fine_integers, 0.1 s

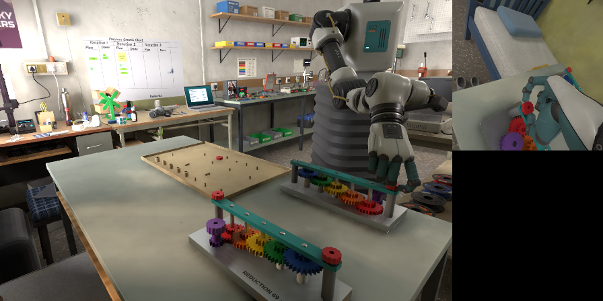R 652 -206 904, 0 -2 -100, 97 -25 0, 4, tips 6 33 106, 29 61 108, 6 45 71, -10 40 64, -21 41 57. Base. Camera 1184 -528 1160, -95 -4 -30, -4 100 -3
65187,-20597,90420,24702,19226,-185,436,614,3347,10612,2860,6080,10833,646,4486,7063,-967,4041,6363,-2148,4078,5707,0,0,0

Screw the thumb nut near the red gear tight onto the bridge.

65209,-20591,90344,24712,19225,-192,0,1266,3652,10419,2298,5791,10587,647,4487,6986,-967,4043,6312,-2137,4078,5715,0,-1,1
